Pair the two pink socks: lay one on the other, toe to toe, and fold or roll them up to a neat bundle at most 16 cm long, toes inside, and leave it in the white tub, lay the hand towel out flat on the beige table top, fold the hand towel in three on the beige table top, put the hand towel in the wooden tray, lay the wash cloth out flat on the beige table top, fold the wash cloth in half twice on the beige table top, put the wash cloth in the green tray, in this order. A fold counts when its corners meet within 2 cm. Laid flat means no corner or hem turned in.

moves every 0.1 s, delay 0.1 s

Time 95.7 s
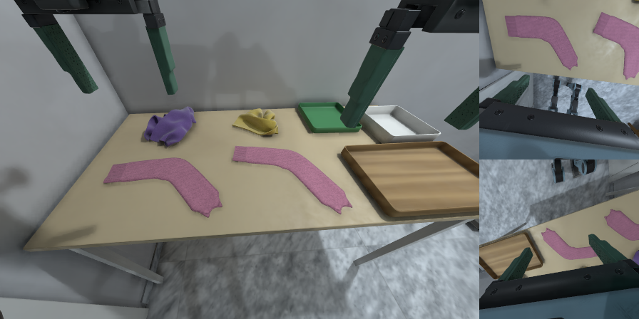C546 R545530287500600500400500502110e611511268 L460528305500600500600500498110e398509276 E502546

hold
B500498501
B500493505
B500486510
B500480515
B501474519
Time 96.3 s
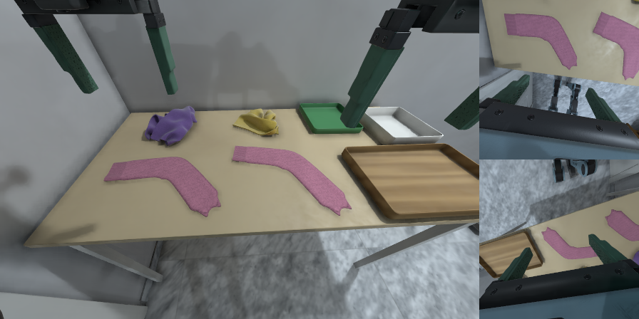C546 R545530287500600500400500502110e611511268 L460528306500600500600500498110e398509276 E502546

B501470522
B501468523
B500466524
B500467524
B501470522
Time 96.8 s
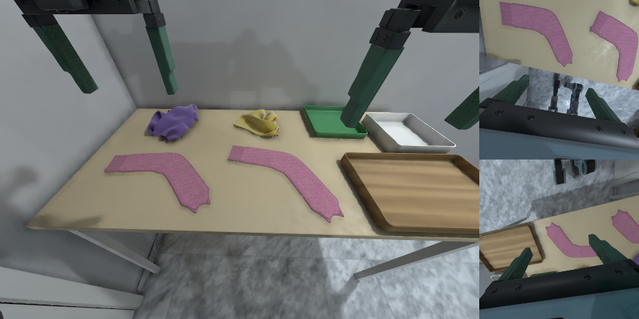C546 R545530287500600500400500502110e609511267 L460528306500600500600500498110e397509278 E502546

B501473520
B500478517
B500484512
B500490507
hold
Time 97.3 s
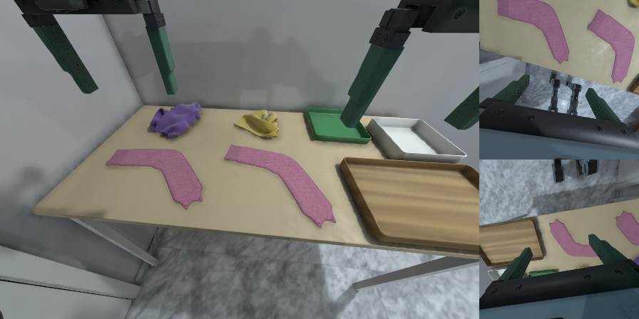C546 R545530287500600500400500502110e610511268 L460528306500600500600500498110e398509277 E502546

hold
hold
hold
hold
hold
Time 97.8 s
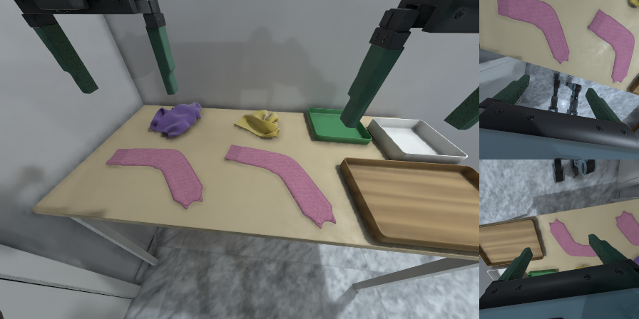C546 R545530287500600500400500502110e611511268 L460528306500600500600500498110e398509276 E502546

hold
R497500501500501500500 L497501502
R494501502500503500497 L494502504500500500497
R488502505500505500500 L489504507
R482503508500506500494 L484507510500500500496
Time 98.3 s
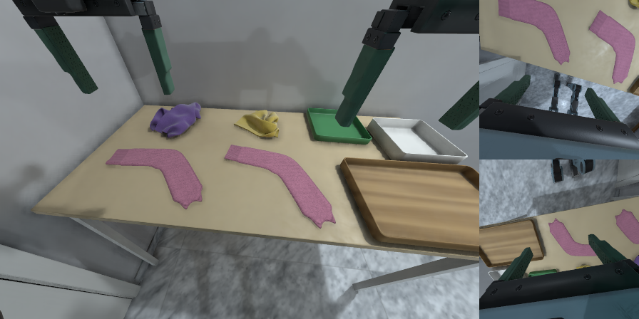C546 R543530288500600500400500507107e608511269 L457529307500600500600500498107e397511276 E502546

R475505511500509500500 L479510515e488507496
R469507513500511500495 L475512519500500500494e486505493
R464511514500513500500 L471517521
R461515515500515500494e470495514 L467521523500499500495
R459518516501515500500 L466524524
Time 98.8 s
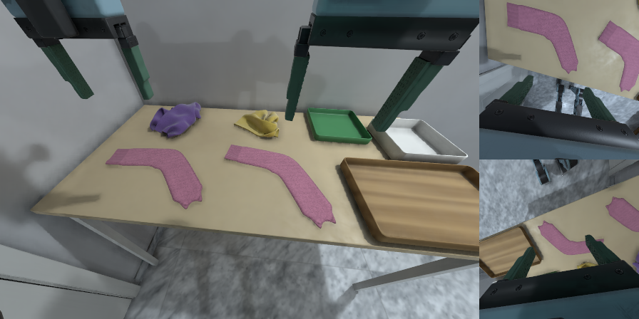C546 R525535295501600500404501529092e594508276 L443538318500600499600500498092e389516274 E502546

R458519515501514500495 L467524523501500500494e485507491
R460521514500514501500 L468525522
R462522513500513501494 L469525520500500500494
R462525514501512500500e467503510 L470527520
R461528514501512500494 L471527521501500500494
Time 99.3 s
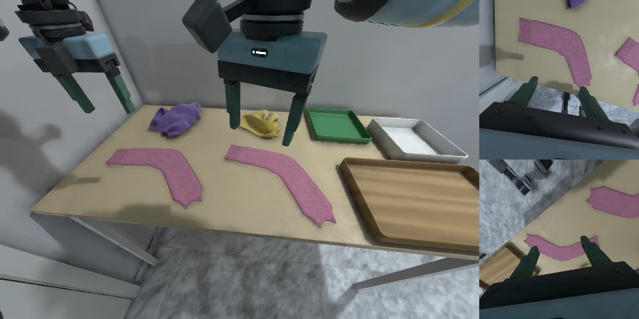C546 R503547302501600500415501552081e575509283 L425552329501600499600499498080e382522271 E502546

R462529512501512501500 L472529520
R465531511500511501495 L473531519500499501495
R467532511500511501500 L475531518
R470530510500509500500 L478529516
R481519505501505500500 L486519510
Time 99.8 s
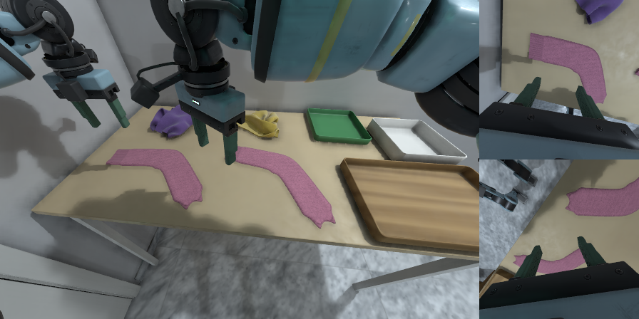C546 R486563308500600500426501568070e561515287 L412567339500600499600500499069e380529271 E502546

hold
hold
hold
R487516503500504500494 L490514506500500500494
R475531507500508500489 L480527512500500500488e498508499
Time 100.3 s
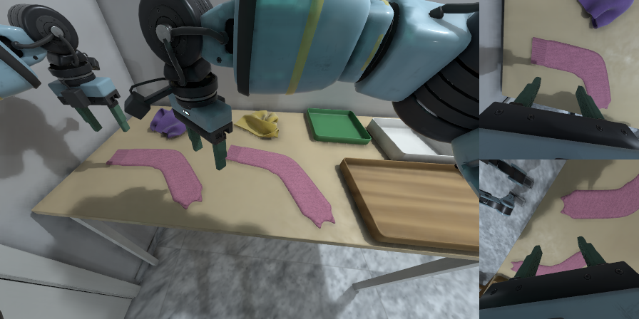C546 R482566309500600501429500570070e556518287 L410570341500600500600500499069e380531271 E502546

R469537509499509500500 L477533514
R472531509500507500500 L481528512
R483518505501504500500e483524502 L489517507
R495506501e496525505
Re501523504
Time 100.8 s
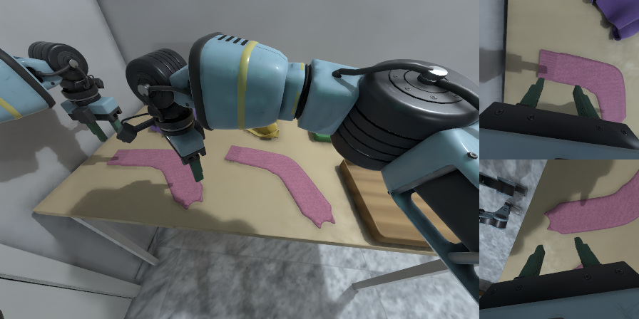C546 R470581312501600500438500578059e543531289 L400584346500600500600500499057e380536272 E502546

Re499524504
Re498523502 Le499498499
R498503500500500500495e495522501 L499502500500500500496
R491513503500502500500 L496510503
R485525504500504500500 L491523505
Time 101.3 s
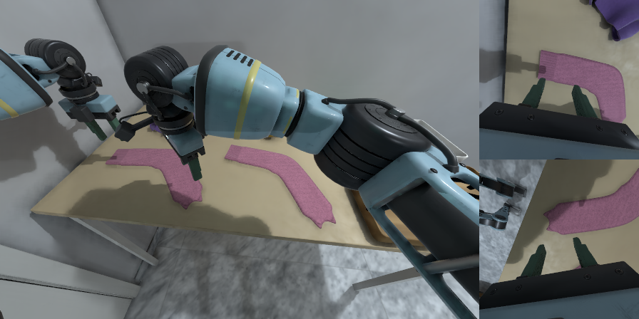C546 R469581313500600500438500579054e541540290 L400583346500600500600500499053e379536272 E502546

R488518503 L491523507
L493520504
L497511502
hold
hold
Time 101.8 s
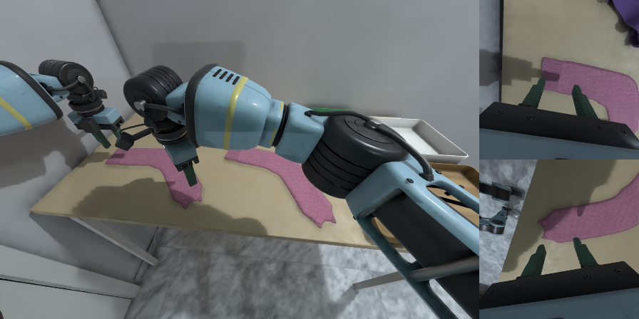C546 R465587313500600500441500581054e537544288 L397593348500600500600500499053e380540273 E502546

hold
R499503500499500501500 L500501500500500500503
R498507499498501503500 L500503500
R498511499497501504500 L499506499500500500497
R497513499495501506500 L499508499
R496516498494501507500 L498509500
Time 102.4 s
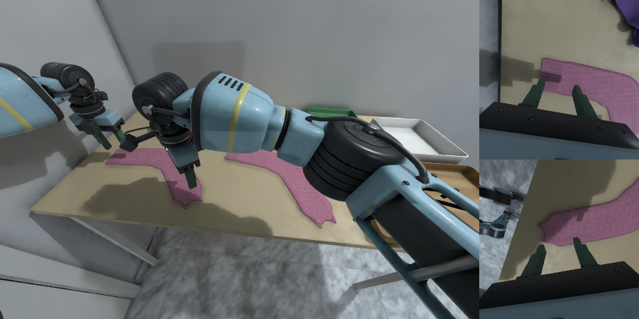C546 R464592313494600495442500581054e539548289 L396595348500600500600500499051e380541273 E502546

R496517498495501508496 L498511500
R496517499496501507500 L498512500
R497516499496500505500 L499511500
R498514499498500503500 L499510500
R500511500 L500510500
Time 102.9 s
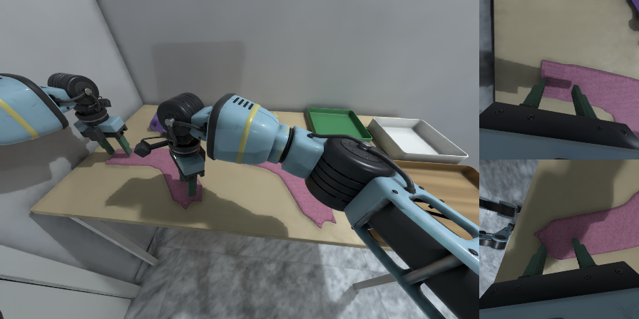C546 R462600312484598488443501582050e542554289 L396600348500600500600500499051e379543273 E502546

R500509500 L500509500
R500507500 L499507500
R499505500 L499504500
L500503500
R500503500499500500500 L500504500
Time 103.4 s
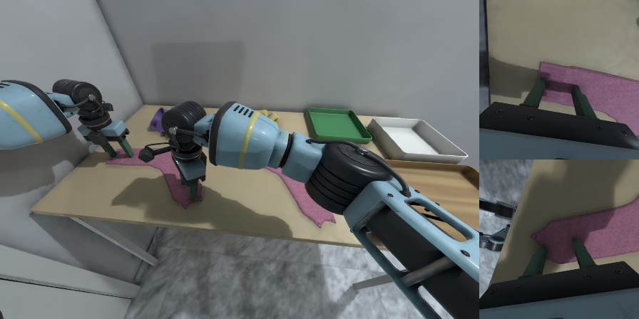C546 R462603312483598488443500582050e542557289 L395604348500600500600500499051e379545273 E502546

hold
hold
R499503500
R499504500500500500494 L500504501500500500494
R498504501
R498504502499500500490 L501503500499500499495
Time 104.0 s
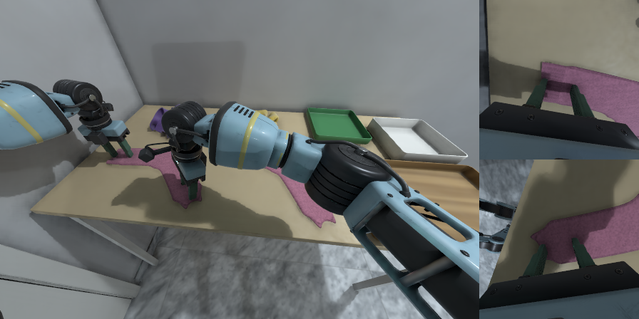C546 R462603312483598488443500582044e542557289 L396604349500600501600500499045e379545273 E502546

R498504503 L502503500
R499504502500500499496 L503503500500500500494
R499504502 L504503500
R498505502500500500494 L504502500500500500495
R498505503
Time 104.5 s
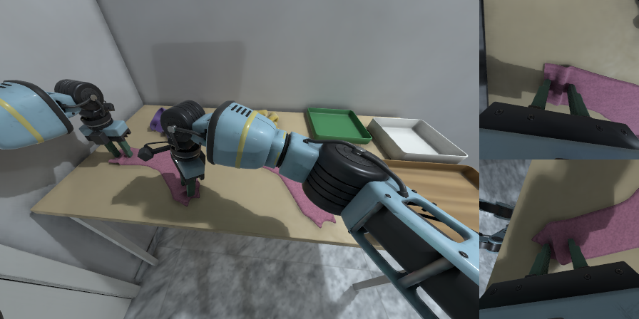C546 R461603314483598489443500582029e541557289 L397604348500600501600500499030e380545273 E502546

R498504502499500500496 L503502500499500500495
R498504503 L503502500e502497501
R498504503500500499494 L504502500500500499495
R498504503 L504503500
R498503503499500500496 L503502499500500500495
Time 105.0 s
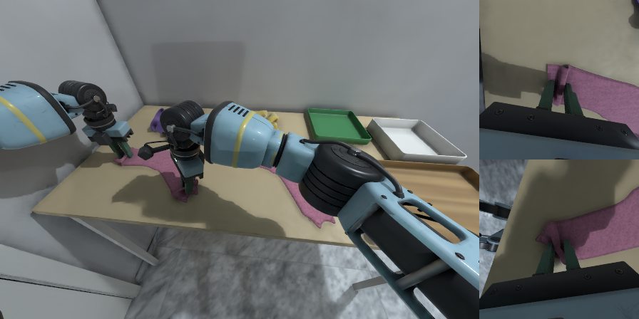C546 R460604315483598488443500582019e539557289 L398604349500600500600500499020e380545274 E502546

R498504503 L503503500
R498504503500500500495 L503503500499500500495
L504503500
R499504503500500500497 L504504500500500500497
R498504503 L504504500
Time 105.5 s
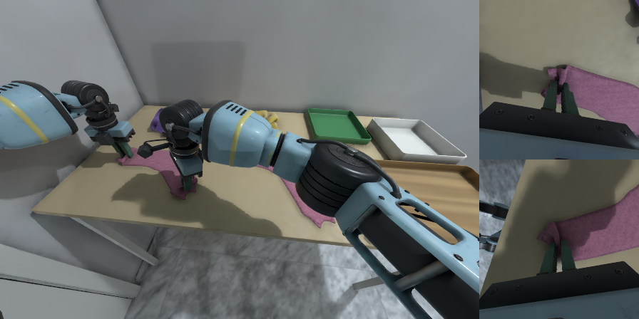C546 R459604316483598488443500582004e537556288 L400604348500600501600500499005e380545274 E502546

R498503503 L503503500
hold
hold
hold
R500503500500500499495 L501504500499501500495
hold
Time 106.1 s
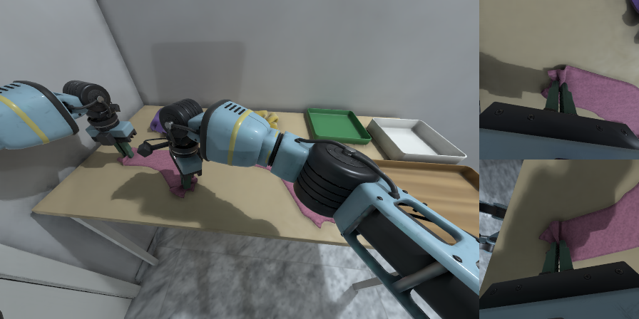C546 R459604317483598488443500582004e536556288 L401604348500600501600500499004e381545274 E502546

R499503501500500500500 L500504500
hold
R500503500
hold
hold
hold
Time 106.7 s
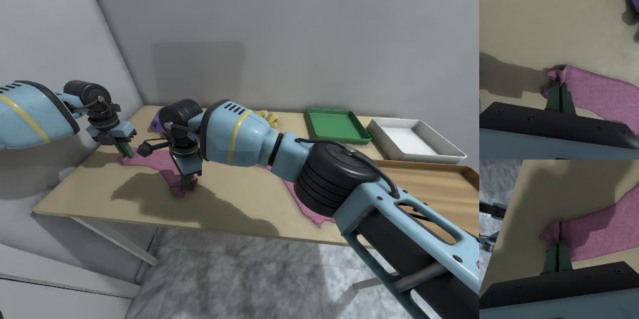C546 R459604317483598488443500582003e537556288 L401604348500600500600500499003e381545274 E502546

R501500499 L501500500
R503497499 L503496500
R506490500 L507489501
R510483500 L510481501
R514478500 L513476500
R517475500 L516475499
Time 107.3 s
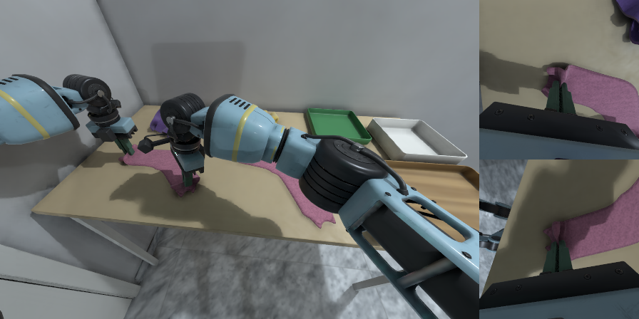C546 R462599316483598488443500582003e542553289 L404598348500600500600500499003e382542275 E502546

R518475500 L518475500
R519477500 L520476500
R520477499 L521477500
R522476498 L523478500
R524476498 L525479499
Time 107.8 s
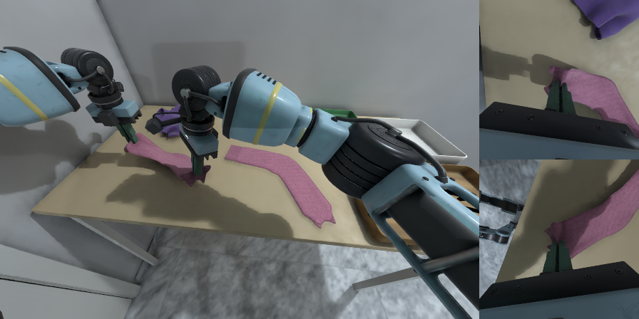C546 R473585316483598488443500582003e552547292 L415585348500600500600500499003e386536278 E502546

R525476498 L526479498e510488506
R526478499 L526480498
R527480499 L525481498500500499500
R524485498 L523485497
R519489497e519492499 L520487498
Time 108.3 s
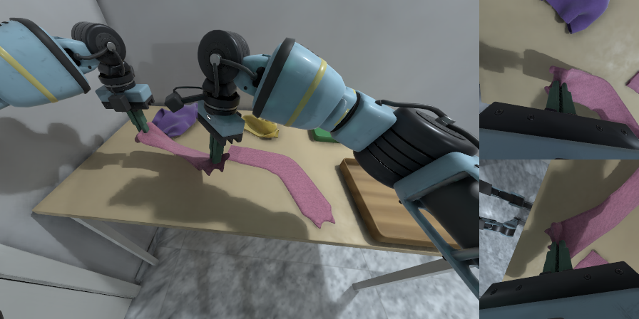C546 R485574316483598488443500582003e562544293 L428575348500600500600500499003e391532281 E502546

R513493498 L514491498
R507496499e508491499 L508495499
R503499500 L503498500
hold
R500500500
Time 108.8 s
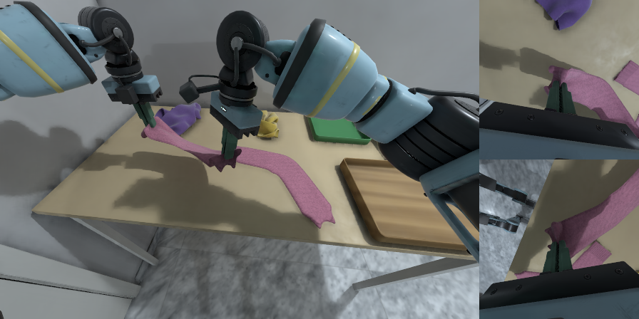C546 R492571315483598488443500582003e569540292 L434571347500600500600500499003e394530282 E502546

hold
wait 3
B504497497
B512490492
B522481486
B530474480
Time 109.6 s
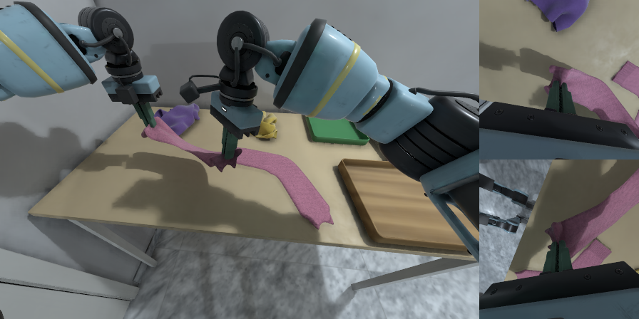C546 R492570315483598488443500582003e572540294 L435571347501600500600499499003e397530285 E502546

B534471477
B533471477
B529475480
B522481485
B512490492
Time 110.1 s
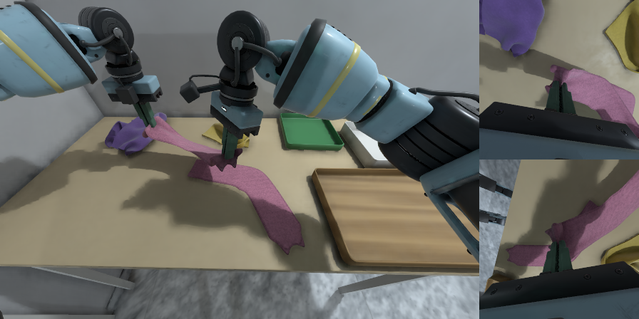C546 R492571315483598488443500582003e568540292 L434571347500600500600500499003e394530282 E502546

hold
hold
hold
hold
hold
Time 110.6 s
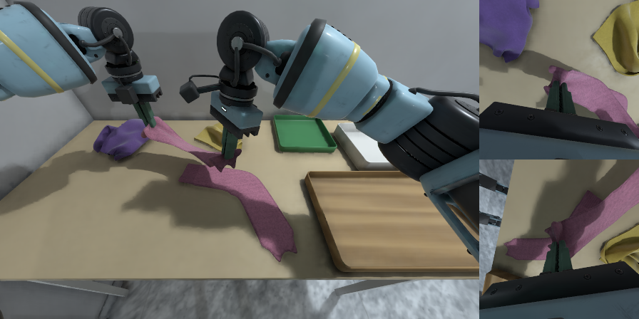C546 R492571315483598488443500582003e569540292 L434571347501600500600499499003e395530283 E502546

hold
hold
hold
hold
hold
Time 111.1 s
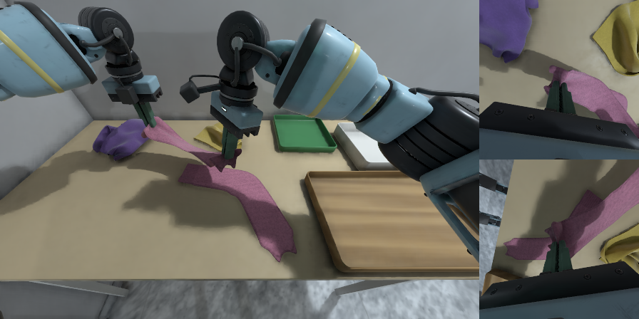C546 R492571315483598488443500582003e569540292 L434571347500600500600500499003e394530282 E502546

hold
hold
hold
hold
hold
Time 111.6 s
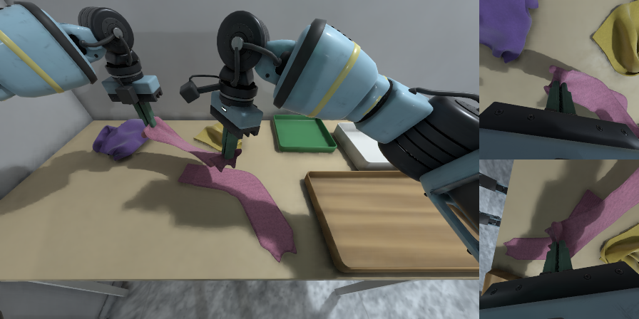C546 R492571315483598488443500582003e569540292 L434571347500600500600500499003e394530282 E502546

hold
hold
hold
hold
hold
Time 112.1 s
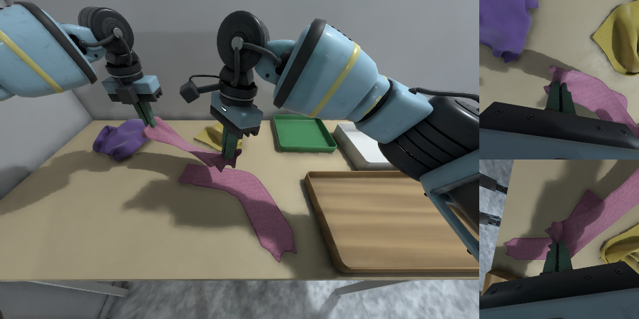C546 R492571315483598488443500582003e569540292 L434571347500600500600500499003e394530282 E502546

hold
hold
hold
hold
R502500499 L502500499
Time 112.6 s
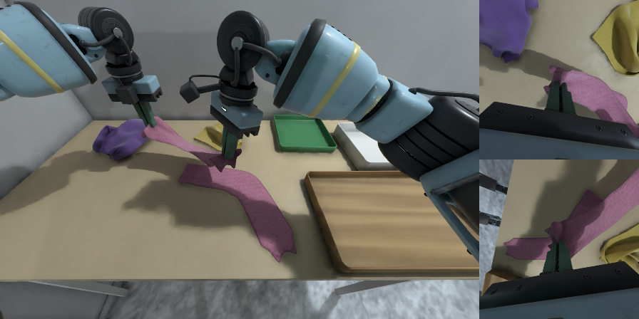C546 R492571315483598488443500582003e569540292 L434571347500600500600500499003e394530282 E502546

R505500498500501500500 L505500498500501500500
R508500495 L510499497
R511500492500502500500 L515499497500502500500
R515501490500503500500 L519499496500503500500
R519502489500503500500 L523500494500503500500
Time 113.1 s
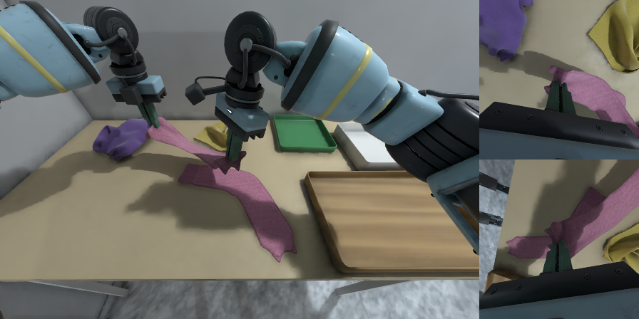C546 R495571313483598489444500583003e573540292 L438571346500600500600500497003e396530283 E502546

R522502488499503500500 L527502493500503500500
R525501486499503500500 L530504493500504500500
R527502484500504499500 L532505492500504500500
R529503484500504499500 L534504492500505500500
R528505484499504500500 L532503492500505500500
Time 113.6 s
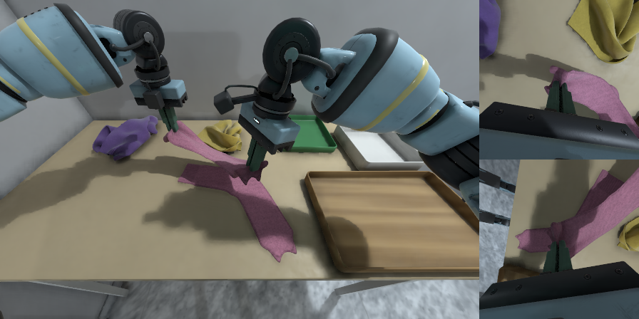C546 R508572306482598490450500587003e587543289 L454572342500600500600500491003e402530286 E502546

R526507485499504500500 L529504492500504500500
R523507486500504500500 L527505493500503499500
R519506488500503500500 L524506494500503499500e512499504
R515506491499502500500 L519507495500503500500
R512506493499502499500 L515507496
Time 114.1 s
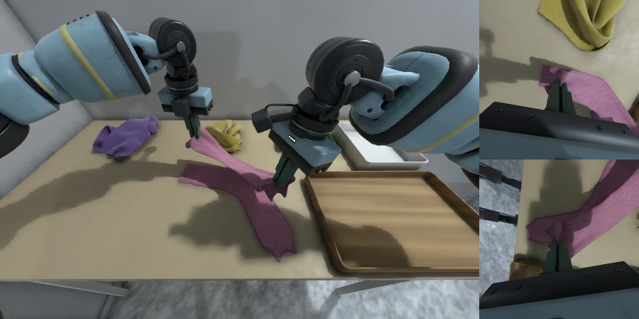C546 R522576298481598491456500590003e603547282 L470576338500600500599500483003e411531290 E502546

R508507496 L509509498499501500500
R504507498500501500500 L505508499
R501510499 L502510500500501500500
R500513500 L500513499
R500514499 L499514498
